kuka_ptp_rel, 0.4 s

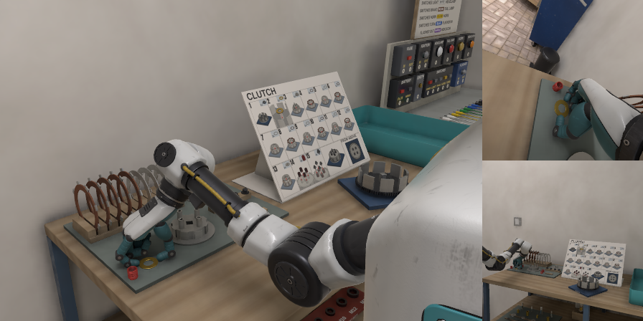R joints 46 9 71 40 -93 -55, 612 -212 4, 0 0 -100, 51 86 0, 20, tips 16 22 106, 17 70 107, 6 44 75, -10 40 66, -22 39 59. Torso joints 296. Base. Camera 31 244 512, 56 -74 -37, -80 -60 -1

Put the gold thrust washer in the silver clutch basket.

GRIP(16.4)
SET_thumb({thumb_x 0.1, thumb_y 2.2, thumb_z -0.8})
SET_index({index_x 0.3, index_y -2.1, index_z -0.5})
SET_middle({middle_x 0.0, middle_y 0.0, middle_z -2.4})
SET_ring({ring_x -0.6, ring_y -0.1, ring_z -2.7})
SET_little({little_x 0.5, little_y 0.1, little_z -3.7})
